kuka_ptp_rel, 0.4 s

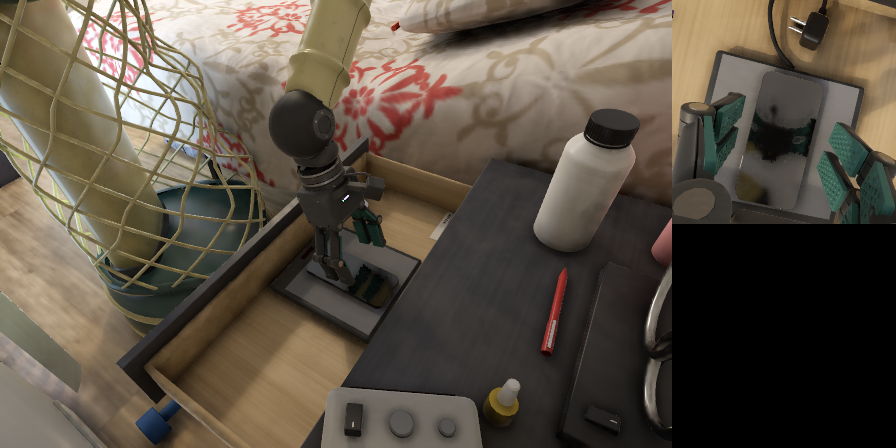R joints 77 -8 -42 115 151 -54 -91, 431 -547 75, 23 -22 -95, -74 -68 -3, 79. Torso joints 706. Camera 349 -961 562, 9 71 -70, 98 -19 -6

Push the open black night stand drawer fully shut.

PTP_REL {A1 8.40, A2 5.18, A3 2.95, A4 8.08, A5 -5.21, A6 -5.51, A7 7.36}
GRIP(0.1)
